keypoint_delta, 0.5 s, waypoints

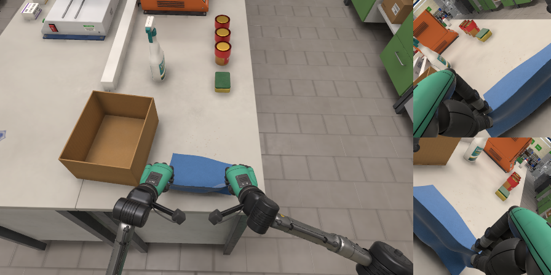R 84 736 305, -6 97 24, -23 -25 94, 0, tips 15 35 125, 22 49 125, 4 46 125, -12 47 122, -28 90 109. L -100 737 310, 7 97 25, -26 25 -93, 0, tips 14 -37 126, 21 -50 125, 3 -52 127, -12 -47 122, -28 -49 109. Camera 832, 2 84 54, 100 -2 0

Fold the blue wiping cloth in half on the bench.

R493487499507502487510505488t502514495i499493497m501498498l500500500 L500489520498502485502504484t503481494i499505498m501507497r500500500l500500500
